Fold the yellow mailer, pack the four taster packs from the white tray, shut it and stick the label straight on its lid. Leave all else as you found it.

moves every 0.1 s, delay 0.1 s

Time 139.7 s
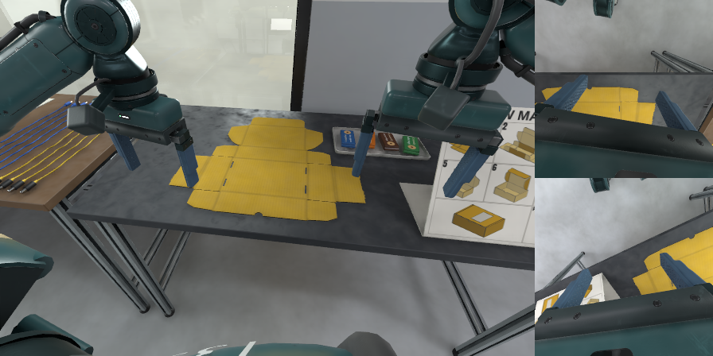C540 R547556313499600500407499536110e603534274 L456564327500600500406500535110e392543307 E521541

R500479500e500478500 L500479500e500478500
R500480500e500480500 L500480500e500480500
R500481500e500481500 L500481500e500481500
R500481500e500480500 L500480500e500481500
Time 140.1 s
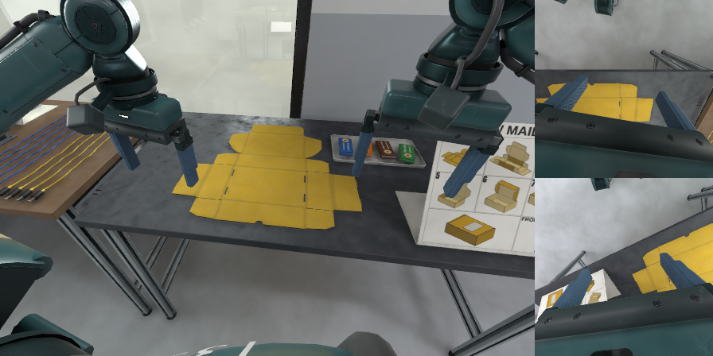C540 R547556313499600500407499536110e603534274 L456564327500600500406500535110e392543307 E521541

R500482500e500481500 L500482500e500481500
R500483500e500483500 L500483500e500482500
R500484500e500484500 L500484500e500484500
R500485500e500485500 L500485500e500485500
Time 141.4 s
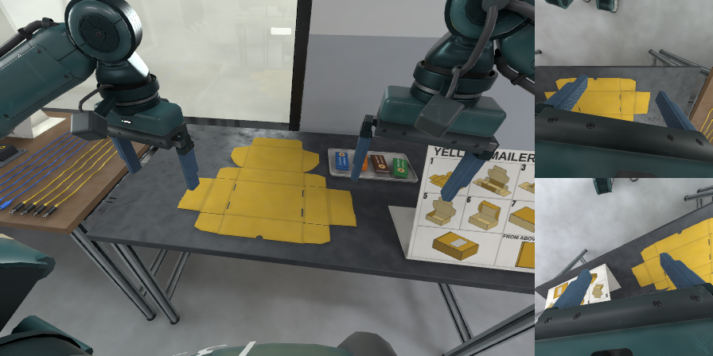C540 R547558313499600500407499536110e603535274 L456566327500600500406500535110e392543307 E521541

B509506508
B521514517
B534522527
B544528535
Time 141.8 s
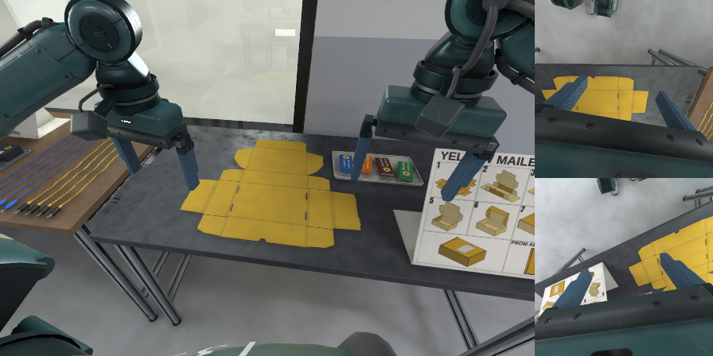C540 R547557313499600501407499536110e602535278 L456566327500600501406499535110e390543309 E521541

B550533541
B552535542
B550534541
B546531538
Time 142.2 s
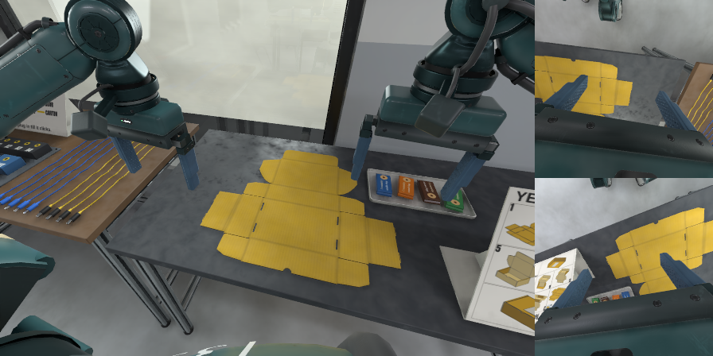C540 R547557313499600500407499536110e602535278 L456566327500600500406500535110e390543308 E521541

B538526533
B528519524
B516511514
hold
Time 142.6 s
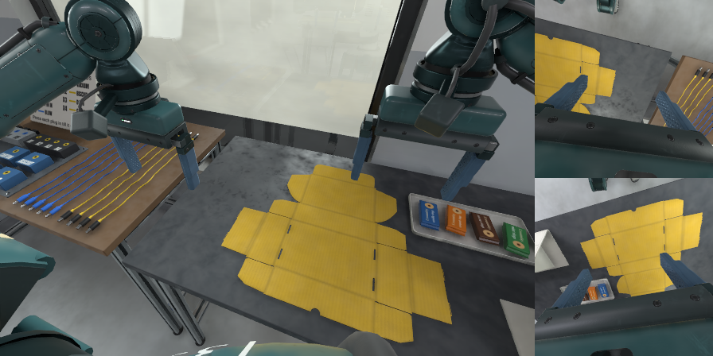C540 R547558313499600500407499536110e603535274 L456566327500600500406500535110e392543306 E521541

hold
hold
hold
hold
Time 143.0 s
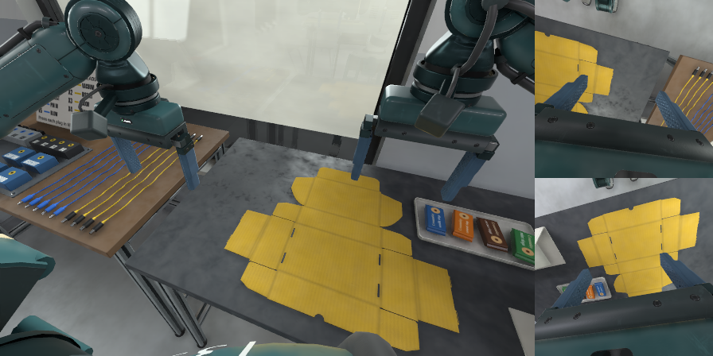C540 R547557313499600500407499536110e603535274 L456566327500600500406500535110e392543307 E521541

hold
hold
E499501
E484508
E457522
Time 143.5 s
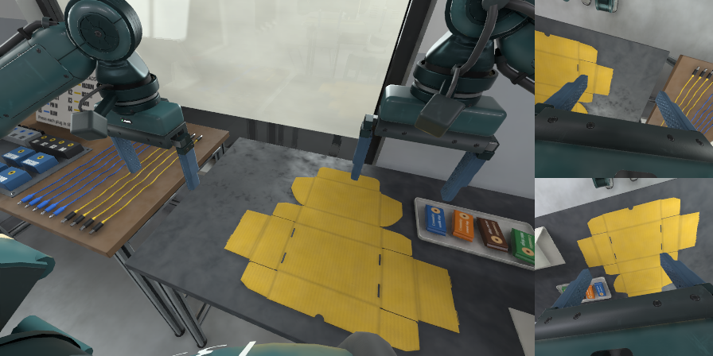C540 R547557313499600500406499535110e603535274 L456566327500600500406500535110e392543306 E521541

E431536
E420541
E434534
hold
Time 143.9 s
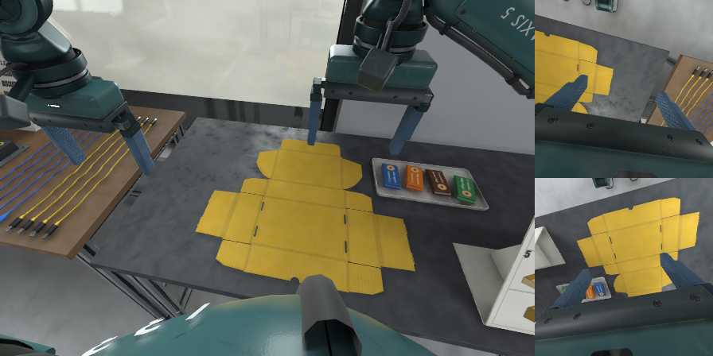C548 R524555324499600500401499510110e588532301 L432563314500600500400500510110e375541278 E506549

hold
hold
hold
hold
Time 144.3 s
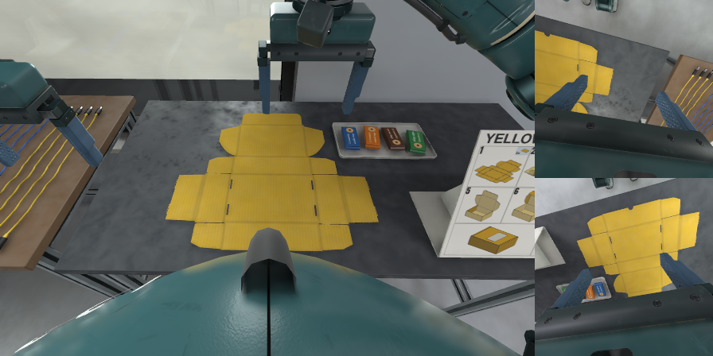C551 R514554327499600500400499500110e581531310 L424562307500600500400500500110e371540266 E500552

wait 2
R501504498494506505460e512499496 L502504502499499494460
R503508496487512511500e522498492 L505509505498497486500e494496483
R505510494479519516500e532498487 L508514509496495479500e492497477
R504511492473523519500e533509486 L512516514495494474500
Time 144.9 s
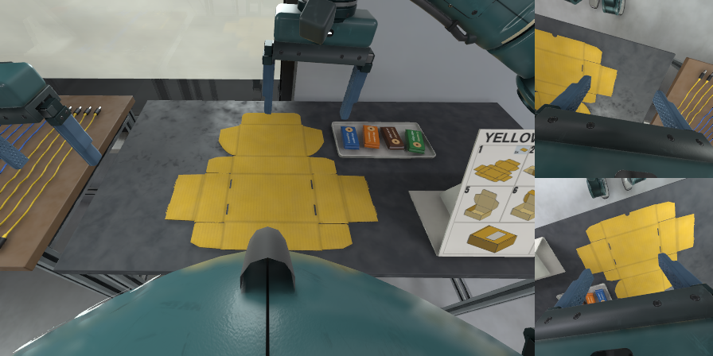C551 R515556325489599489401490512096e588531307 L426565309512599498401512497091e369539260 E500552

R504510493470526520500e531522485 L515518518495494471500e497507486
R503509494469527518500 L518518522496493471500
R503507495469527516500 L520519527496493473500
R503505497468526514500 L521519530496493475500
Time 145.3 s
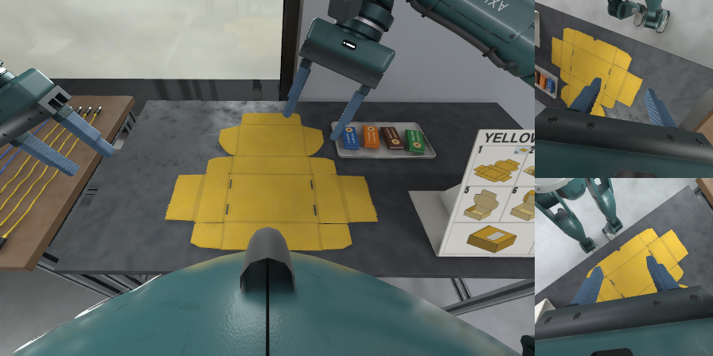C551 R516560323454579460418480554070e600541300 L432572316551586494414550486070e368543257 E500552

R503505500467526513500 L523520532496493478500
R502504503466525512500 L523519532496494482500
R502503505465525511500 L523519532496495486500
R503503508465524510500 L523520532496496490500
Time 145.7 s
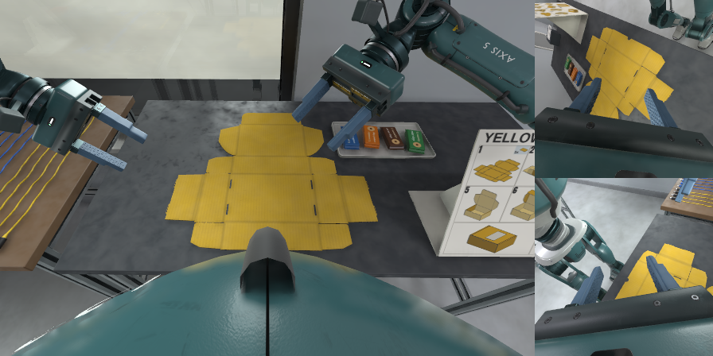C551 R518561323425546452447502585070e608553292 L442580330574567495434571475070e373552265 E500552

R503503511464523509500 L522520532497497494500
R502504513464522508500 L521521531497497497500
R501505515462522508500 L521522532497498501500
R501505517462522507500 L520523531498500506500e526507534
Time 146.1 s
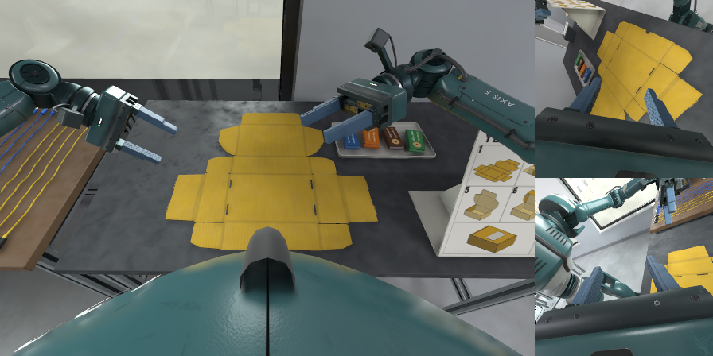C551 R519563328407513465474543586070e613561284 L451589343580560495441575468070e382560278 E500552

R501506520462521507500 L519524531500502511500e528501535
R502508521462520507500 L517525531501503515500
R501510523461519507500 L515527530503504520500
R502510523464517507500 L511525527504506523500
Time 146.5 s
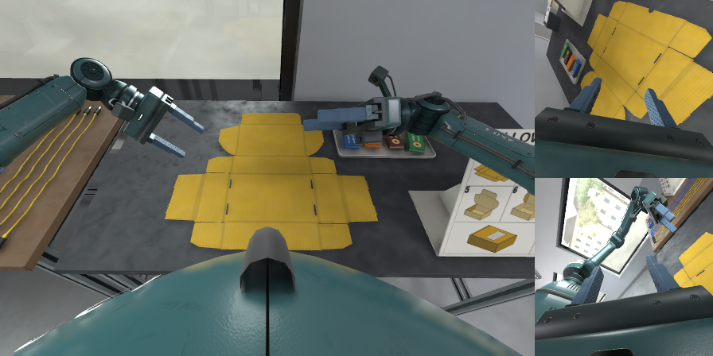C551 R520566336401491494489582556070e616565277 L458599356568572492429564470070e395559293 E500552

R501507515476511505500 L506516517504504516500
L501505507502501507500
R499500500
hold
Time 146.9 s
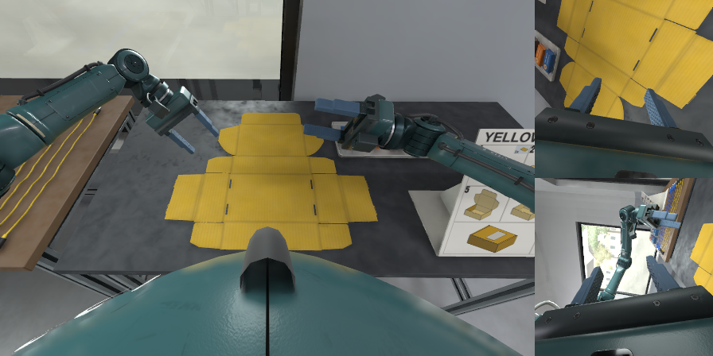C551 R520568342402486510489594532070e617567275 L460605362553584492417550476070e401558298 E500552

R500501502497501500500 L501502501501501502500
R501506511484507503500 L502508508503504511500
R502511520470513506500 L502514515506508520500
R504516526462517507500 L501516519508511525500
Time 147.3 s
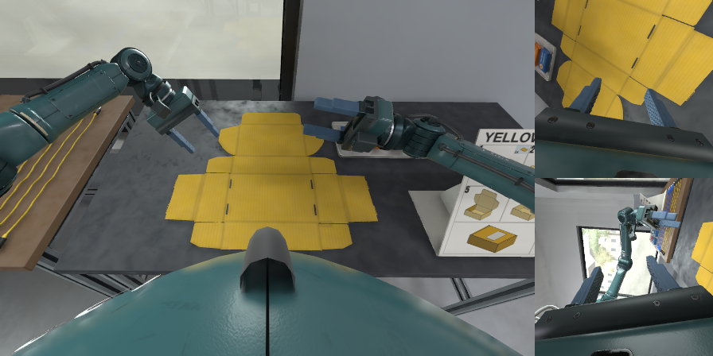C551 R520570345403485519488598518070e617567274 L461607364544589493411542481070e406556302 E500552

R505517527461517508500 L498514517508511526500
R505520526461517508500 L497510514507509522500
R506521525461518509500 L497507510505507516500
R508522526461519509500 L499503505503505509500
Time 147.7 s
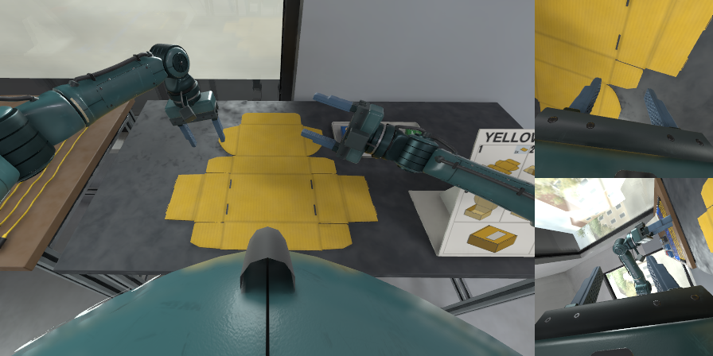C551 R522577356413493548475591467070e618568272 L460613371512599498401512498070e417552308 E500552

R509524525461519509500 L500501502
R509524524462520509500
R510524523463521509500
R511527522463522508500e492501511
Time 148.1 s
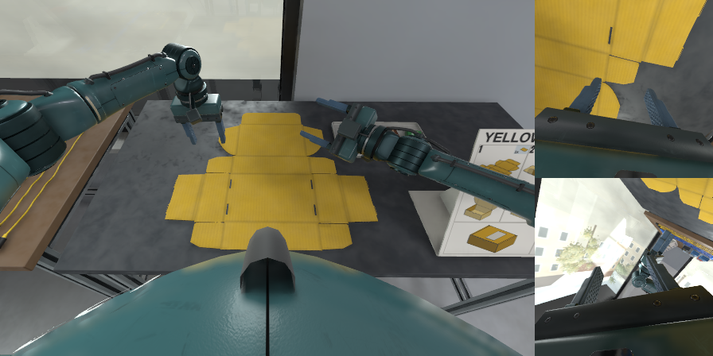C551 R526587366429515569449557435070e616567275 L460613372506600500400506501070e418552308 E500552

R514528521463523506500
R515528519464524503500
R517528518464525501500
R519528514464525498500
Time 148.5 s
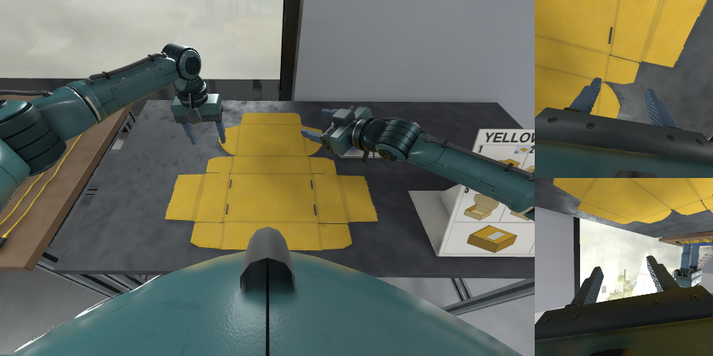C551 R532599374451548572424516437070e611567283 L460613372507600500400507501070e418552308 E500552

R519526509463524496500
R518522502463523494500
R517518496462522493500
R518514490461522493500
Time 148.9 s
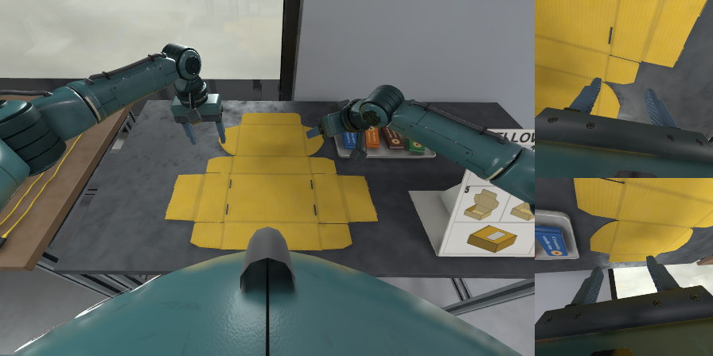C551 R539609377476584549407494465070e600563295 L460613372507600500400507501070e418552308 E500552

R518509486462521494500
R517504485468518494500
R514501487477513495500
R509500492487507497500
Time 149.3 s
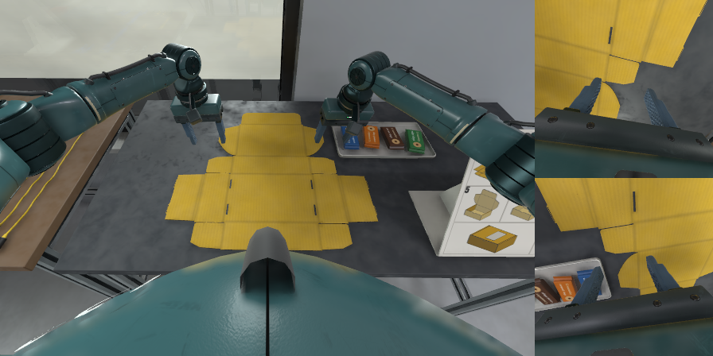C551 R546612371491599507400491496070e588559303 L460613371507600500400507501070e418552308 E500552

hold
hold
hold
hold
hold
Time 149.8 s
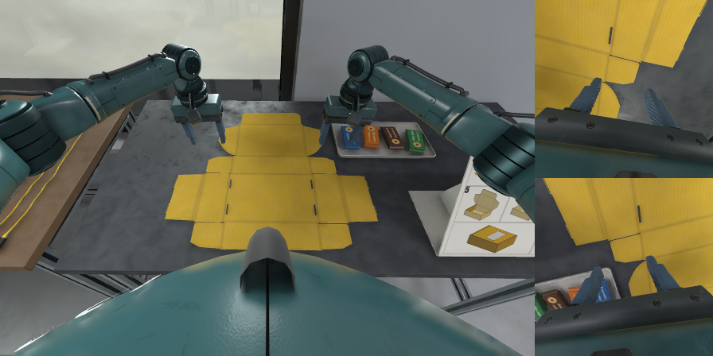C551 R547612370493600500400493500070e587558304 L460613372507600500400507501070e418552308 E500552

L500501499
hold
hold
hold
R500523501e497506499 L500523501e504507500
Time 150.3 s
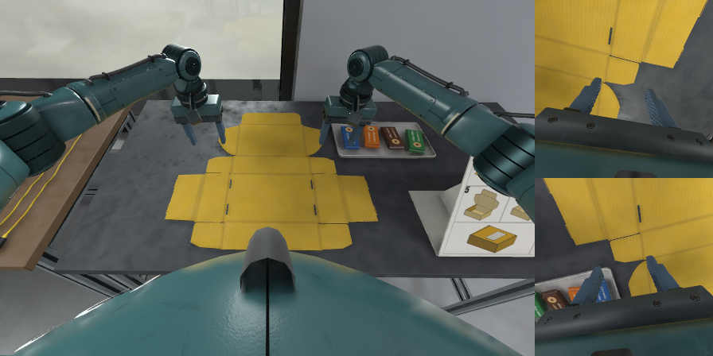C551 R547612370493600500400493500070e587558304 L460613371507600500400507501070e418552308 E500552

R500546501e491514498 L501547501e510518499
R499559502 L502560501e517525498
R499554502 L502555502
R500541501 L500541501
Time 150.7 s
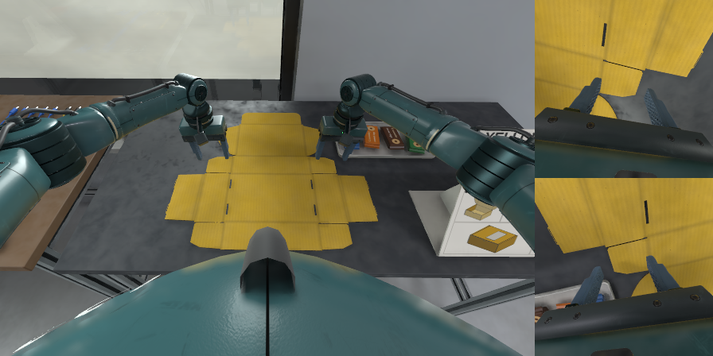C551 R547633371493600500400493500070e582565303 L461634372507600499400507501070e424560307 E500552

R501526500 L500527501
R501512500 L500512501
hold
L500506500500500499500
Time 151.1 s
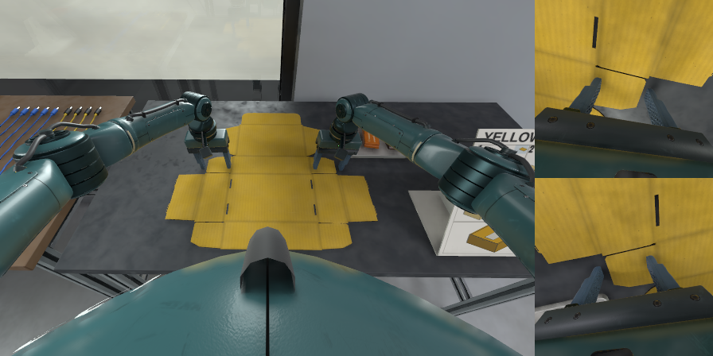C551 R547639371493600501400493500070e579568304 L460640373506600500400506501070e428563308 E500552

hold
L500506500
R499504500 L501506500
R493502500 L507504500
R487501500 L513502500
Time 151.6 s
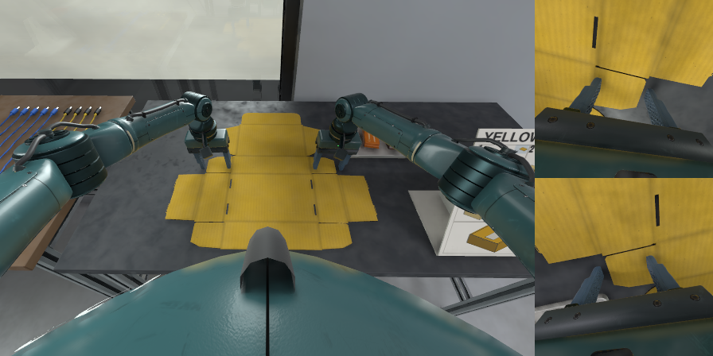C551 R547639371494600500400494500070e578568304 L460640372505600500400505501070e428563308 E500552

R487501500 L514501500
hold
R496500500
hold
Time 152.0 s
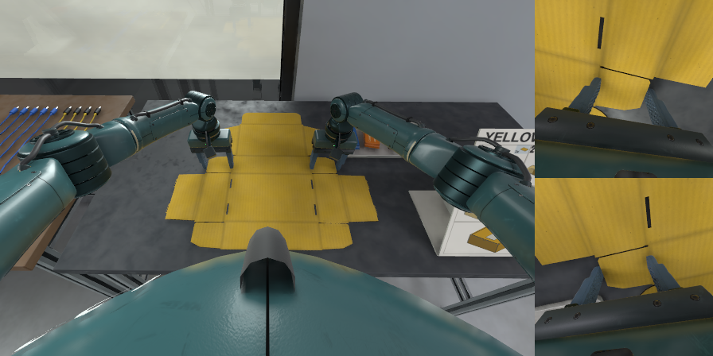C551 R544639371494600500400494501071e577568304 L462640372504600500400504501071e429563308 E500552

hold
R497497500500500501500 L507497499
R498493500 L506493499
R496489500 L505490500
R496490499 L505490500
